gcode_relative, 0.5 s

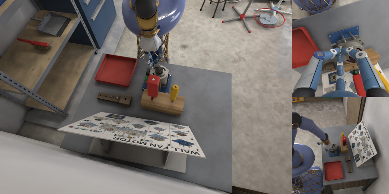R 385 117 121, 11 11 -99, 69 71 15, 6, tips 0 -10 147, 9 6 146, -11 5 146. Base. Camera 830 219 688, -41 -14 -90, -23 97 -5

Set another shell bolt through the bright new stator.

G91 G1 X0.3 Y0.8 Z-4.5 A0.9 B0.2 C-0.1 S0.0
M100 (middle) 1.2 0.5 -0.7
